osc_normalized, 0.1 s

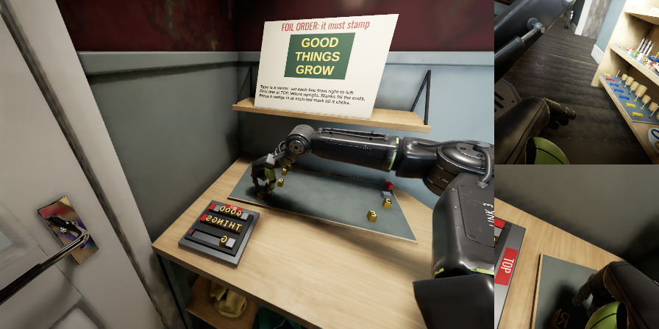R 537 -310 909, 0 0 -100, 94 34 0, 21, tips 15 21 124, 15 72 126, 6 43 74, -10 40 66, -22 39 60. L -63 380 402, -65 52 -56, 66 75 -7, 96, tips 15 12 123, 21 -106 124, 4 -106 125, -13 -107 122, -28 -104 102. Base. Head -26 31. Camera 102 -41 1299, 77 -38 -51, -44 -90 0

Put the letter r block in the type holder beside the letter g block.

[0.001, 0.000, 0.002, 0.000, 0.000, 0.000, 0.55, 0.000, 0.000, 0.000, 0.000, 0.000, 0.000, 0.000, 0.000, 0.000, 0.000, 0.000, 0.000, 0.000, 0.000, 0.000, 0.000, 0.000, 0.000, 0.000, 0.000, 0.000, -1.00, 0.000, 0.000, 0.000, 0.000, 0.000, 0.000, 0.000, 0.000, 0.000, 0.000, 0.000, 0.000, 0.000, 0.000, 0.000, 0.000, 0.000, 0.000, 0.000, 0.000]
